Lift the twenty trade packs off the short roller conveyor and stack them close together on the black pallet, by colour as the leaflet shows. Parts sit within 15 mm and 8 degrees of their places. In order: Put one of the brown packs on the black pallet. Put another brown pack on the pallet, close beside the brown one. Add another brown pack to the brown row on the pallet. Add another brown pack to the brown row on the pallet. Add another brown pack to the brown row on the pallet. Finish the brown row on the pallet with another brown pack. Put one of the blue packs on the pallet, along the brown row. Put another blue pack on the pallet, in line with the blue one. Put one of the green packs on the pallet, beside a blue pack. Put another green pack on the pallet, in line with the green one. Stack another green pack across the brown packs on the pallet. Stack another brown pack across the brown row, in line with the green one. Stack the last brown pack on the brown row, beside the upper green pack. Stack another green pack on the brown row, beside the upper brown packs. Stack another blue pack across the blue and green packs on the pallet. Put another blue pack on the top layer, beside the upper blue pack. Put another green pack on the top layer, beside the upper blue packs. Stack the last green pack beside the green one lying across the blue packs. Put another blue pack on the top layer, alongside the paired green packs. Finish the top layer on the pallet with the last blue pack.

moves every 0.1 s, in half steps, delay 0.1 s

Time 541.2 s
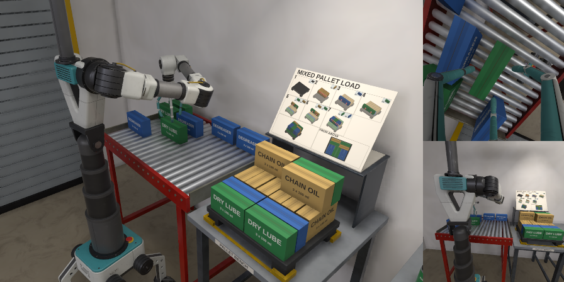C527 R445679671501600501424501435101t500443699i549528700m450529699e486620593

R496520499500498498500
R495540497
R495560497
R496564499
R498558502
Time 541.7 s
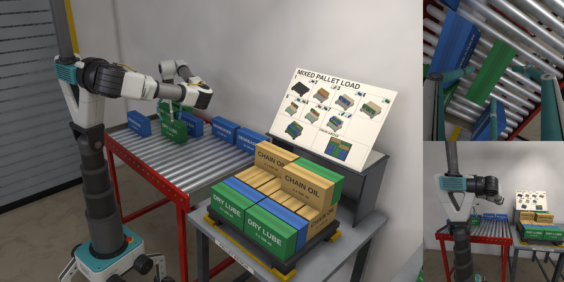C527 R444688671502600501425502434101t500443699i549528700m450529699e485624592

R501544504
R501524504
hold
hold
hold
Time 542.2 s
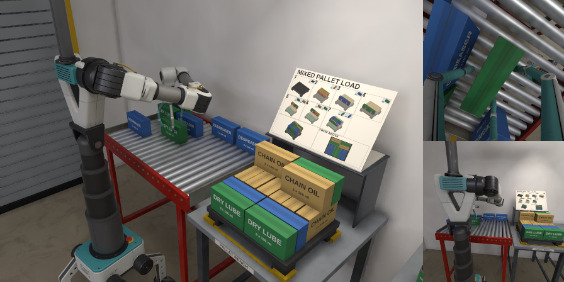C527 R445694671502600501425502434101t500443699i549528700m450529699e484626592

Rt500515500i491495500m509495500
Rt500514501
Rt500511502
Rt500509502
Rt500508502
Rt500509502
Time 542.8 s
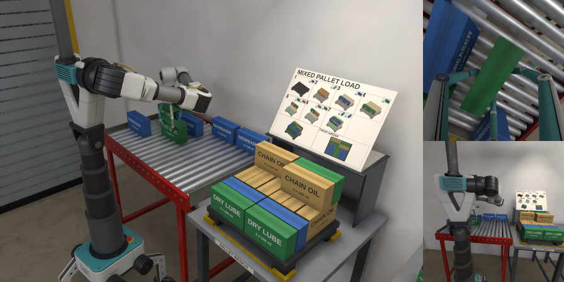C527 R445694671502600501425502434079t500457702i541524700m459524699e484626592

Rt500511501
R496500497t500512499i500498499m501498500
Rt500511499i500496499m501496500
Ri499493499m501493500
Ri499490500m501491500
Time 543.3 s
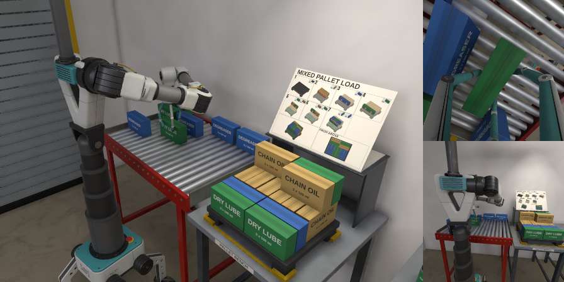C527 R445694671502600501425502434077t500461703i541526699m459526700e484626592

Ri499489500m501489500
hold
R498496500
R498472502
R500442502
R498412502
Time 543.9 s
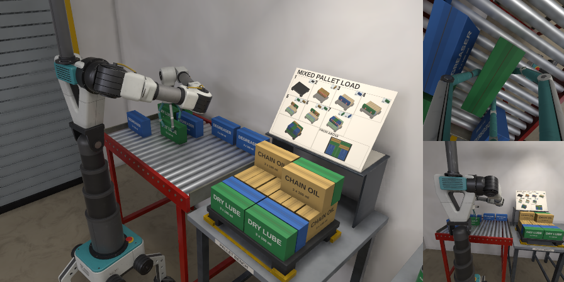C527 R445692671502600501425502434077t500459704i541523700m459523700e485625592

R496402499
R496426499
R496460499
hold
hold
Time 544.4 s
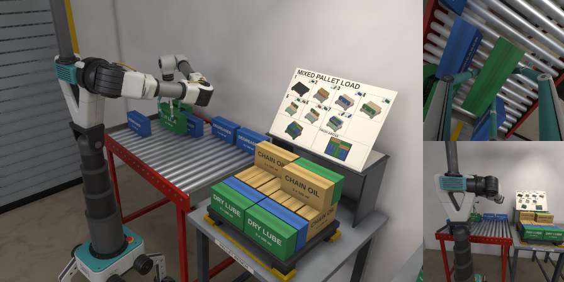C527 R445678671502600501425502434077t500459704i541523700m459523700e486619594

hold
R508492481
R519488459
R535482430
R548478408
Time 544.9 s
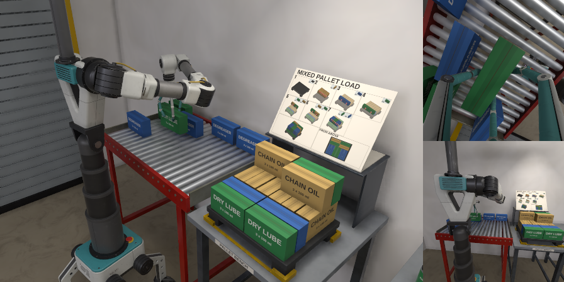C527 R448677665502600501425502434077t500459704i541523700m459523700e489618588

R557476393
R561476386
R563474385
R563474385
R565474385
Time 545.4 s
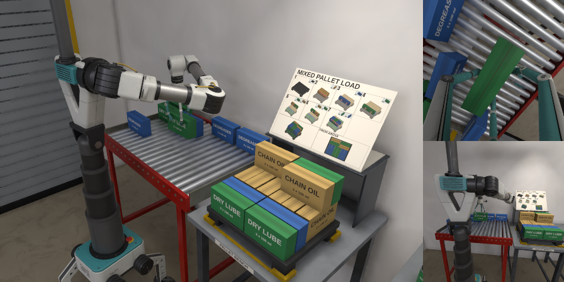C527 R462672641502600502425503434077t500459704i541523700m459523700e499615562

R565474387
R567474387
R567474387
R569474388
R569472388
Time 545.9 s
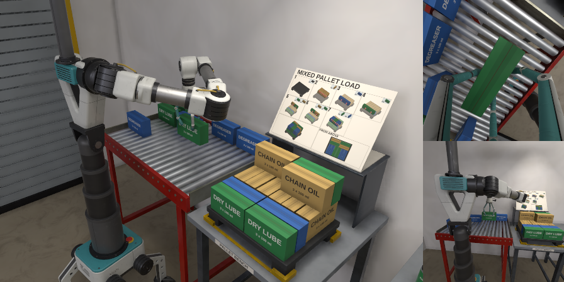C527 R478668616502600502425502434077t500459704i541523700m459523700e501609531

R571472388500502500500
R571472388
R570474390
R572474390
R574474393
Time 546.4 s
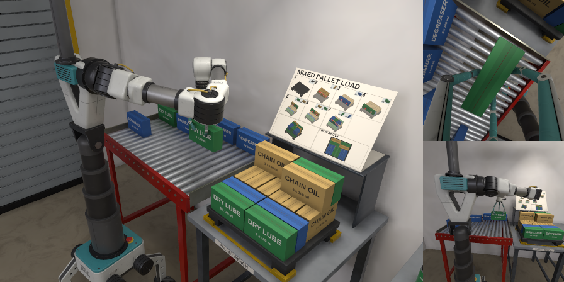C527 R494663592502600502424502435077t500459704i541523700m459523700e493598502

R574472391
R576472391498500498500
R576474393
R576478393
R578482394e445464439
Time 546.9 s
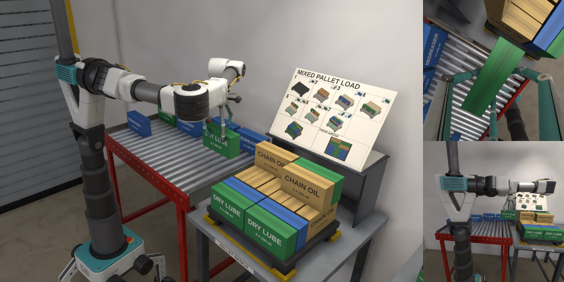C527 R511658568502600501424502435077t500459704i541523700m459523700e481586483

R580484392
R581488394
R581492394
R581494396
R581496398
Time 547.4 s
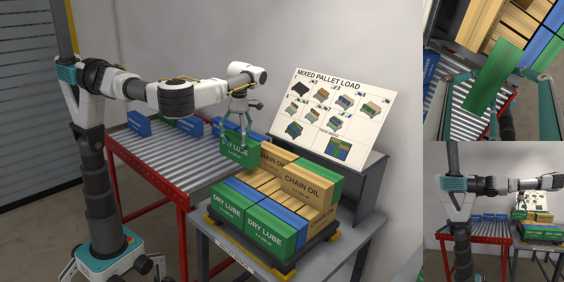C527 R530657544502600501424502435077t500459704i541523700m459523700e472580474

R575496403500502498500
R564496419
R548496438
R526496465
hold
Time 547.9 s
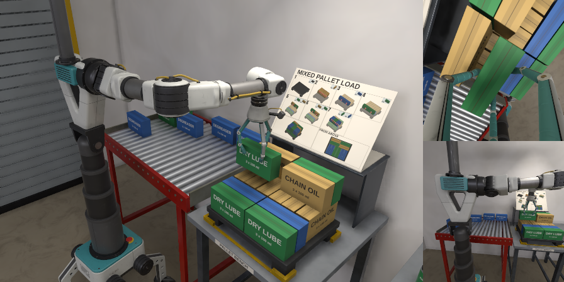C527 R544657528502600502424503435077t500459704i541523700m459523700e470579473

hold
hold
hold
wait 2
R495492503
hold
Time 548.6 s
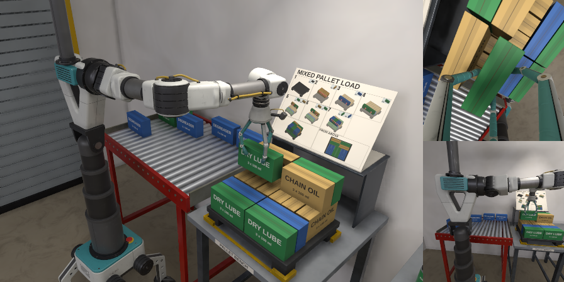C527 R544657527502600501424503435077t500459704i541523700m459523700e470579473

hold
hold
R503500496
R510506492500498502500
R514516491
R512522492
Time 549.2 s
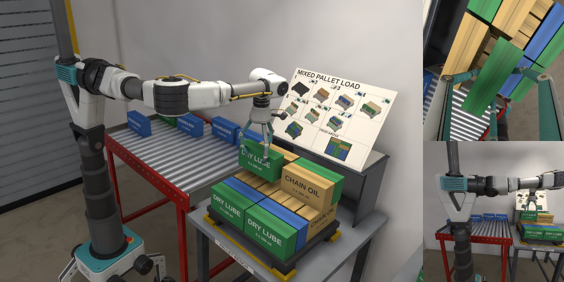C527 R545658527502600501424502435077t500459704i541523700m459523700e471579474

R505528495
R498528498
R496522499
R496516501
hold
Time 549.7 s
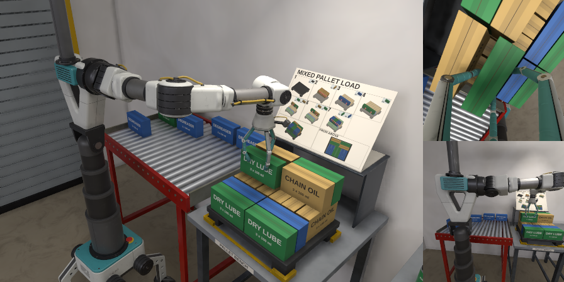C527 R547665526501600501424501435077t500459704i541523700m459523700e472580475

hold
R496496499
hold
hold
Rt500501500i517510500m483510500
Rt500501500
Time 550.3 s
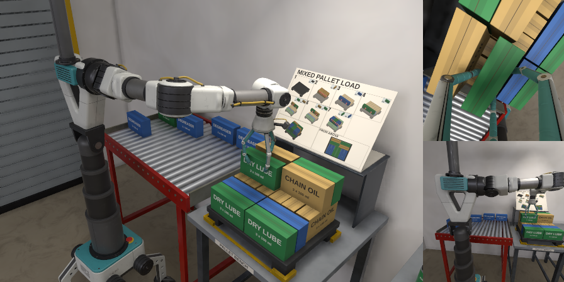C527 R547666526501600501424502435080t500459704i543524700m457524700e472580475

Rt500499500i517509499m483509499
R496498499t500499500i516510498m484510498
Ri510506499m490506499
Rt500501500i507504500m493504500
R498498502t500501500i504502501m496502501
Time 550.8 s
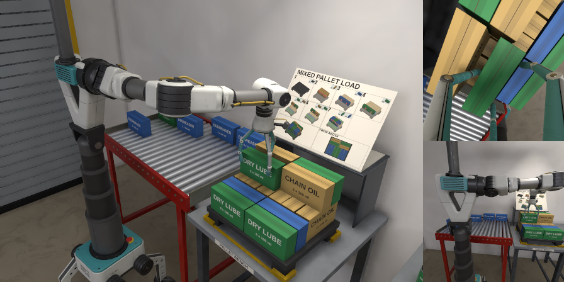C527 R547666526501600501424502435119t500458704i568538699m432538699e472580475

hold
Ri504502501m496502501
Ri505503500m495503500
Ri505503500m495503500
Ri504502500m496502500
hold
R496496499502500498500
R494490499508500491500e483502484
R493484496513500484500e463490470
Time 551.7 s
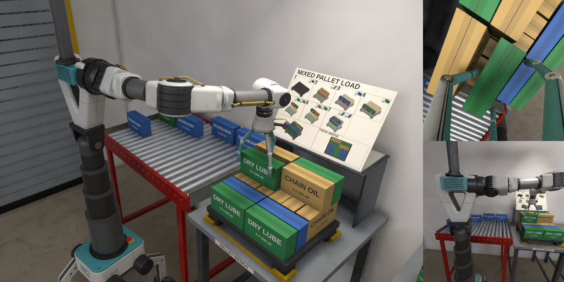C527 R547666526502600502424503435131t500459704i576543700m424543700e471580474

R491478494519500475500
R489478494525500470500i499501500m501501500
R491484496527500469500
R489492496529502469500
R491498496529502467500
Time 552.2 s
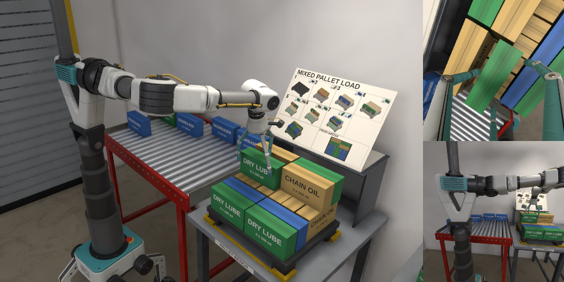C527 R547663526521596517427527437131t500459704i576544700m424544700e457575464

R491502496529502467500
R491502496529500467500
R493502496527500469500
R498502502524500472500
R505502507519500479500
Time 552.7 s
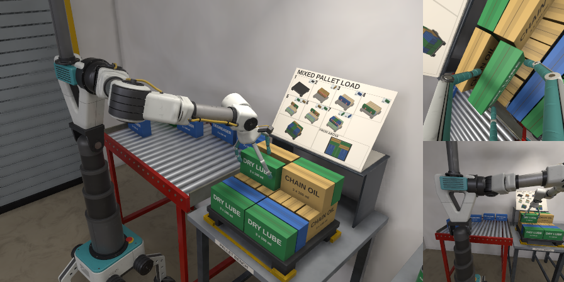C527 R547662526543583536437556446131t500459704i575544700m425544700e441578456

R515500517511500488500
R523500525506500493500m500500499
R527498528m500498499e532520511
R525498526i501498500m500497499e530518510
R517498518500500500500i500497500
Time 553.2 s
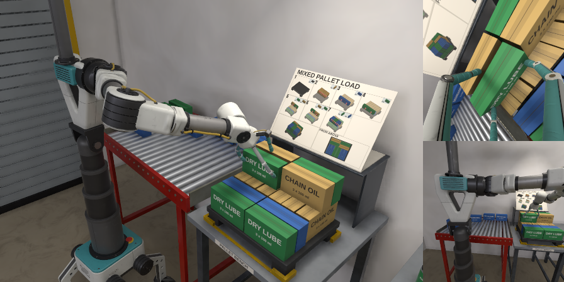C527 R552662530549577542442564450132t500459704i576545699m424544699e443582456

R506498509i500496500m500497501
R494494499
R485492493i500497501m501498503
R485492493
Ri500503500m500502500
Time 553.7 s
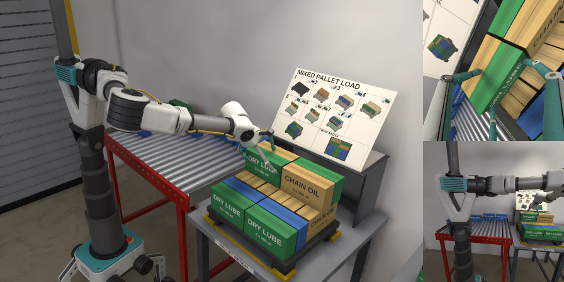C527 R552662530549577542442564450130t500459704i576541700m424541701e442582456

R496496499
hold
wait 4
R500498502
hold
hold
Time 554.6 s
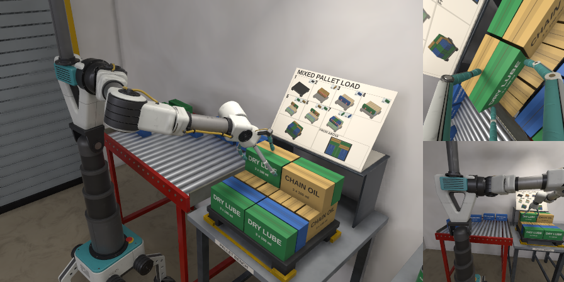C527 R552662530549577542441564451131t500459704i576544700m424543700e442582456

hold
R494482499t500484496i474485500m526485500
R489464496
R478444497497500504500m521488499
R467434511492500507500
R453440537487500516500e512456511
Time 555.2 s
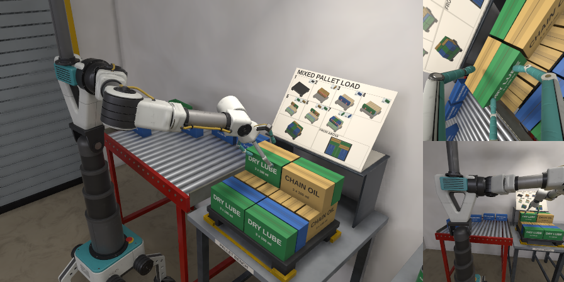C527 R549654529548578541441563450102t500443700i550529700m450529700e439578455

R444454564481500523500e538452522
R439474587476500528500e568458537
R439488597473500531500e590472548
R443498605470500535500
R449500606470500535500
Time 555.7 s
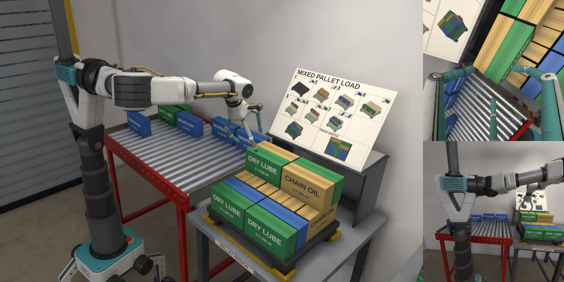C527 R535649546531592526430540441102t500443700i550529700m450528700e453569463

R457502605470498535500
R466504605470500535500
R472508606473500531500
R477516610476500526500
R482524613484500519500
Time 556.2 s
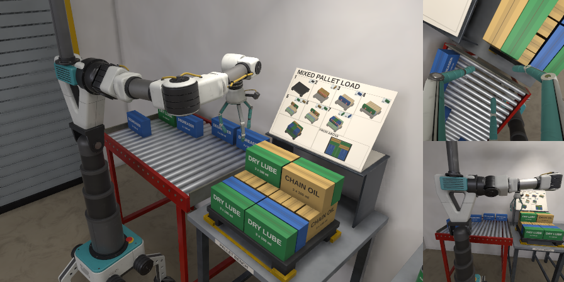C527 R527652568507600506424509435102t500443700i550529700m450528700e482585484

R488532616489500512500
R496538618
R506542618e549566608
R518544616
R527544614
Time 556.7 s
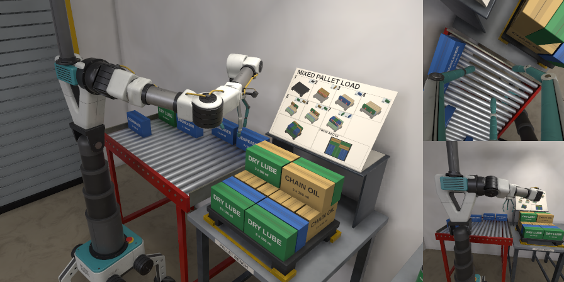C527 R527661593501600501424501435102t500443700i550529700m450528700e496604510

R538546610
R547546608
R554546603
R559544600
R564544595
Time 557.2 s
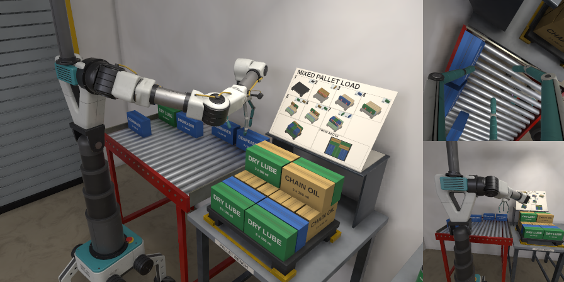C527 R538671617500600501424501435102t500443700i550529700m450528700e501612536

R564542585
R557534569
R542526552501498496500
R525514528
hold
